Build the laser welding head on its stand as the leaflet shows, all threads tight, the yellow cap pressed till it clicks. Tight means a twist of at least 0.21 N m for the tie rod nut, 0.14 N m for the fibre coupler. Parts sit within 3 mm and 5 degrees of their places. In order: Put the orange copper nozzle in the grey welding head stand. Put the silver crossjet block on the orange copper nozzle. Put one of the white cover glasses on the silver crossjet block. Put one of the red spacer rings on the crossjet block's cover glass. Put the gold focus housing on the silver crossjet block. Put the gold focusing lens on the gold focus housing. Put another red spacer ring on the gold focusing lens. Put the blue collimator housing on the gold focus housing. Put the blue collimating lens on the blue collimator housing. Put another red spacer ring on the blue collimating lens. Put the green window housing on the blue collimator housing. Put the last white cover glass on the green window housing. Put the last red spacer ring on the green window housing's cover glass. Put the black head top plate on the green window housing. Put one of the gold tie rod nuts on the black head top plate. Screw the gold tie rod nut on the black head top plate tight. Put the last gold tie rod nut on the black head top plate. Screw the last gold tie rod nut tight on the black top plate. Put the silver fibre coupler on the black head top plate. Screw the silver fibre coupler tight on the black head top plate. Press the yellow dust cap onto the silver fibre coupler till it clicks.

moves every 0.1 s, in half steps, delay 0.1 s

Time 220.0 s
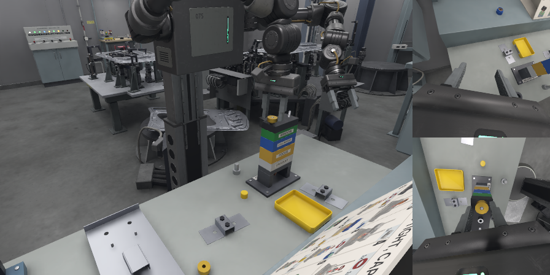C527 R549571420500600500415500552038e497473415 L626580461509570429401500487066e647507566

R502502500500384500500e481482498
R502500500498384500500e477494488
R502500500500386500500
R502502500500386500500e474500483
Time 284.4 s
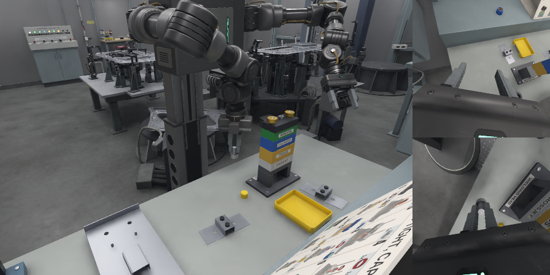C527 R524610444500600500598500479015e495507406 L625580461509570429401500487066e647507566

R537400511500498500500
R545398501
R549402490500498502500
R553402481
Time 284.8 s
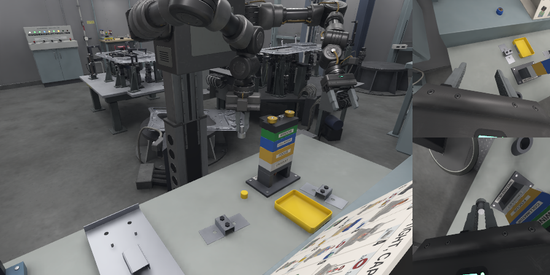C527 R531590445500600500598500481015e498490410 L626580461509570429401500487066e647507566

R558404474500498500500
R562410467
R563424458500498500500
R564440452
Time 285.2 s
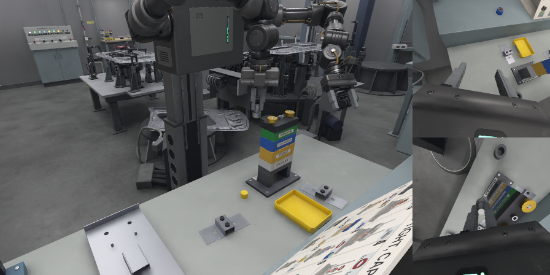C527 R542570440500600500598500482015e498476414 L625580461509570429401500487066e647507566

R556468447498498500500
R548492445
R534512458
R521522473
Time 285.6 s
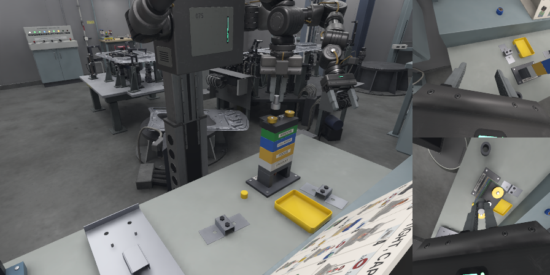C527 R554561429499600500599501483015e501472418 L626580461509570429401500487066e647507566

R510518490
R504508499
hold
R502502502500498500500
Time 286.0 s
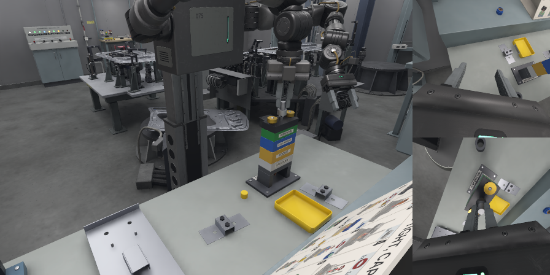C527 R556564426500600500599500483015e503474418 L626580461509570429401500487066e647507566

hold
R504502501500500500500
hold
R502500502
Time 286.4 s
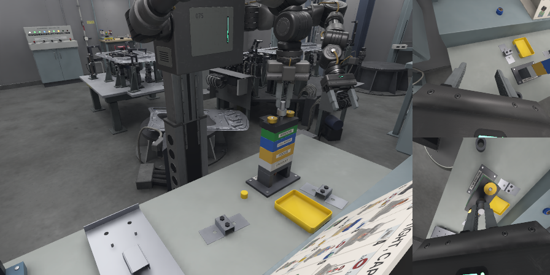C527 R557565426500600500599500484015e503474418 L626580461509570429401500487066e647507566

hold
hold
R502506502e474496485
R502510500
R502512502
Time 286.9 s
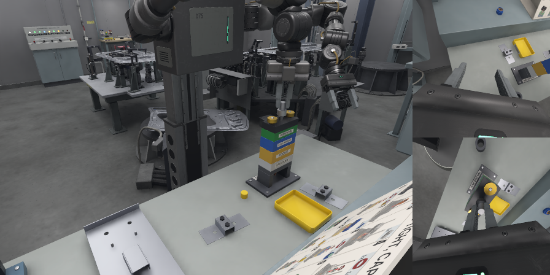C527 R556565426500600500599500484015e503474418 L626580461509570429401500487066e647507566

R502512502
R502512500
R502508500
hold
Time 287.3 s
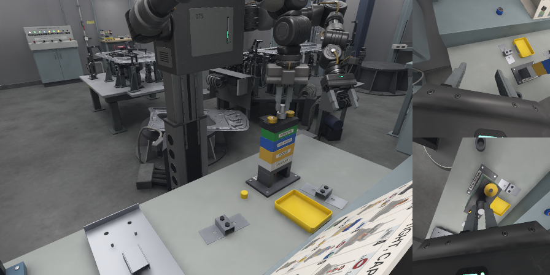C527 R556567426500600500599500484015e503475418 L626580461509570429401500487066e647507566

hold
R502506500500460500500
R502510500500436500500
R502508500500494500500
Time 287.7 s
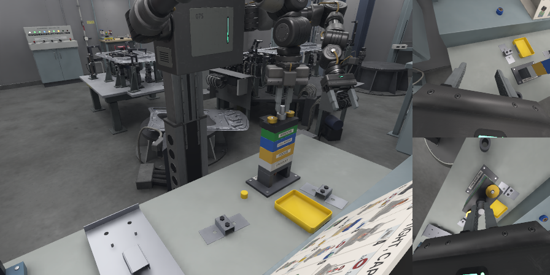C527 R556568426500600500600500502015e503475418 L626580461509570429401500487066e647507566

R502506502500572500500
R502506502500614500500
R502506500500624500500
R502506500500626500500e477510480
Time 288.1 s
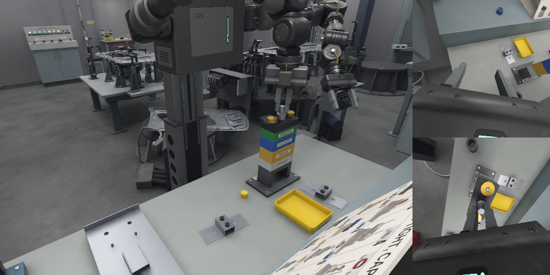C527 R556568426500600500589500454015e503477417 L626580461509570429401500487066e647507566

R502506502500626500500
R502506500500626500500e478500484
R502506500500624500500e478500484
R502506500500624500500e479496486
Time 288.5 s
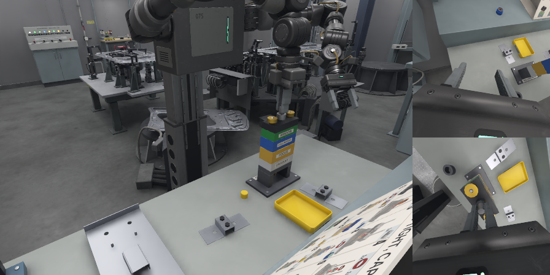C527 R556568426500600500519500402015e503479416 L625580461509570429401500487066e647507566

R502506500500624500500
R502506500500624500500e478500484
R502506500500624500500
R502506500500626500500e478502484
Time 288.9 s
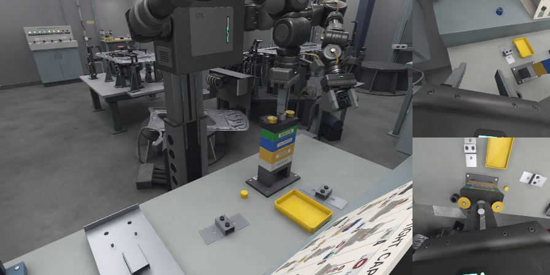C527 R556568426500600500436500423015e503479416 L625580461509570429401500487066e647507566

R502504502500626502500e476500485
R502504502500626500500e477496486
R502504500500624500500e476502483
R502504500500624500500e478500484
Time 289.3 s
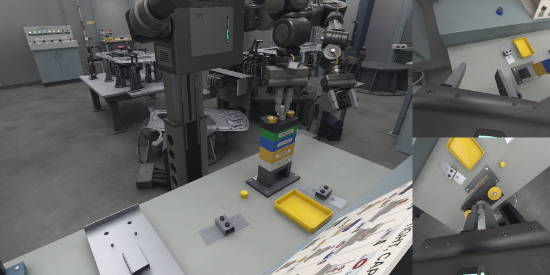C527 R556568426500600500400500504015e503478417 L626580461509570429401500487066e647507566

R502502502500624500500e478504482
R502502502500624500500e476498485
R502502502500624500500e476500483
R502502502500622500500e476498485
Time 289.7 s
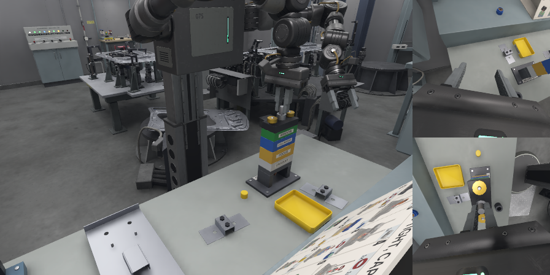C527 R556568426500600500441500581015e503478417 L626580461509570429401500487066e647507566

R502502502500622500500e474502481
R502502502500624500500e476502483
R502502500500618500500e474500481
R502502500500586500500
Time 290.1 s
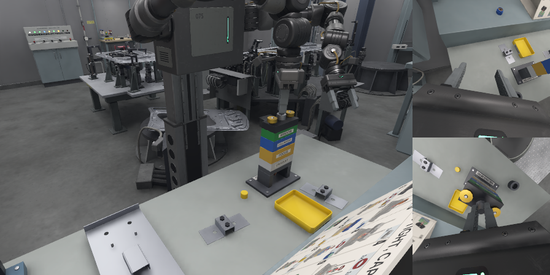C527 R556568426500600500526500597015e503479417 L626580461509570429401500487066e647507566

R502502500500550500500
R502502502500522500500
hold
hold
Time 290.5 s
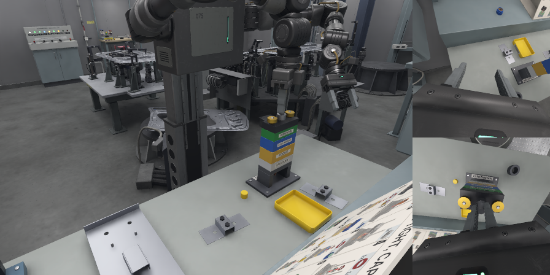C527 R556568426500600500556500583015e503480416 L626580461509570429401500487066e647507566

R502502502500500500514
R502502502500500500511
hold
hold
R504502499500492500500
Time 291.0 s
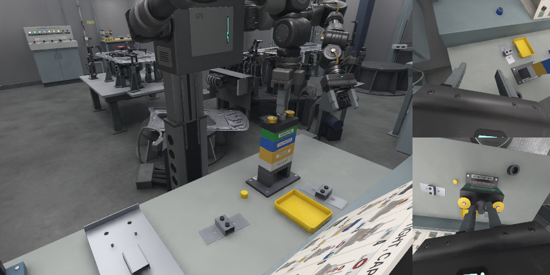C527 R556568426500600500556500583026e503480416 L626580461509570429401500487066e647507566

R504500499500454500500e475486489
R504498501500410500500
R502498502500390500500
R500500502500384500500e476474495
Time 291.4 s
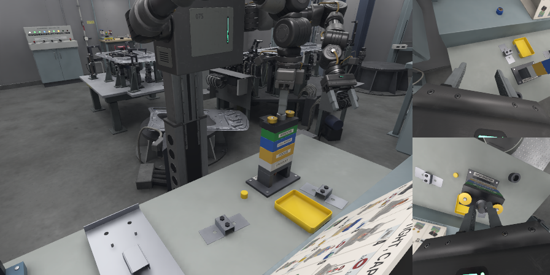C527 R557568426500600500526500596026e503477417 L626580461509570429401500487066e647507566

R502500500500382500500
R502502500500384500500
R504502501500384500500e482474500
R502502502500384500500
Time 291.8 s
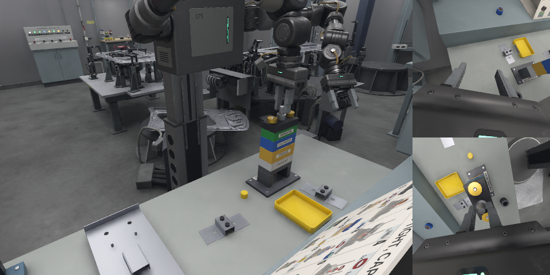C527 R557568426500600500445500584026e503473420 L625580461509570429401500487066e647507566

R502500502498384500500
R502502502500384500500
R502502502500384500500
R502502500500384500500e479492488
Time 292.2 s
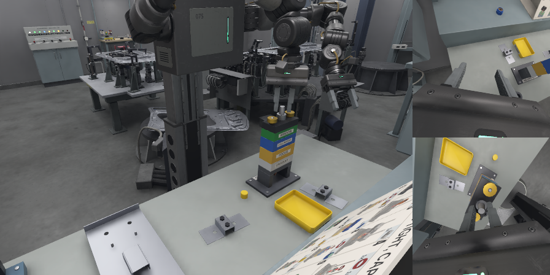C527 R557568426500600500401500515026e504468423 L626580461509570429401500487066e647507566

R502500500500384500500e476500481
R502502502500384500500
R502502502500384500500e478496484
R503502504500384500500e477502478
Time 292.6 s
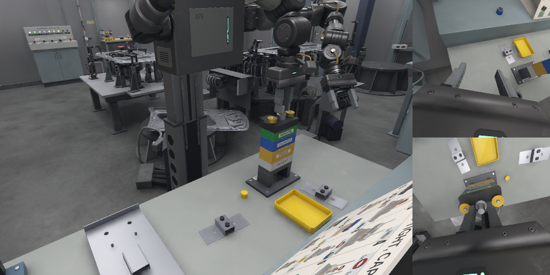C527 R556568426500600500423500436026e505467424 L626580461509570429401500487066e647507566

R502502502500384500500
R502500502500382500500e476498483
R502500502500384500500
R502502500500384500500e475502479
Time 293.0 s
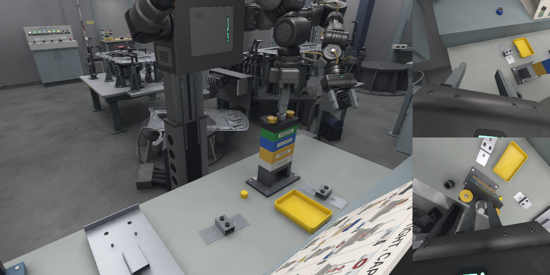C527 R556568426500600500498500400026e505467424 L626580461509570429401500487066e647507566

R502500502500386500500
R502502502500384500500e476500481
R502502502500384500500
R502504500500384500500e477502480
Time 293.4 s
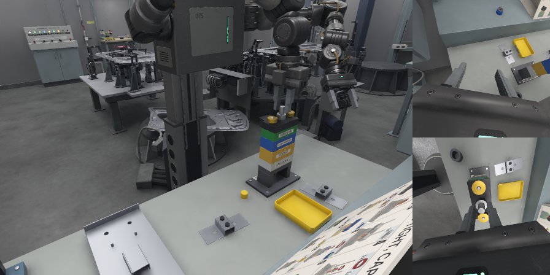C527 R556568426500600500573500432026e505466424 L626580461509570429401500487066e647507566

R502502502500384500500
R502504500500392500474
R502502500500430500500
hold
